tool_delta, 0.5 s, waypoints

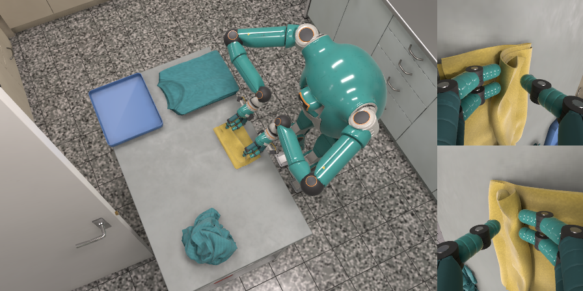R 44 1752 869, -60 74 -30, 66 67 34, 20, tips 0 -20 145, 12 18 147, -12 18 147. L 121 1753 727, -60 74 -30, -66 -67 -33, 22, tips 0 20 145, 12 -19 147, -12 -18 146. Base. Camera 1794, -1 92 40, 100 1 0

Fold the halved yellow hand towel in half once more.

R499515482488501502508t500496500i500504500m500503500 L501487483513499502506t500503500i500496500m500496500 B501500500
